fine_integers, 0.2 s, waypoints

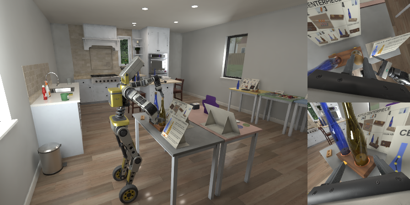R 345 -168 165, 64 71 -29, 74 -67 0, 85. L 426 -80 388, 33 -19 -93, -49 -87 0, 26. Base. Camera -366 -1578 777, 40 88 -26, 91 -42 0
34544,-16805,16473,-20056,-8954,-14838,8516,42628,-7988,38818,28883,-7593,5652,2625,0,0,0

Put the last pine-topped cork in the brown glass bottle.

34569,-16810,16495,-20055,-8954,-14839,8516,42557,-7991,38302,28883,-7597,5651,49,-1,-2,0
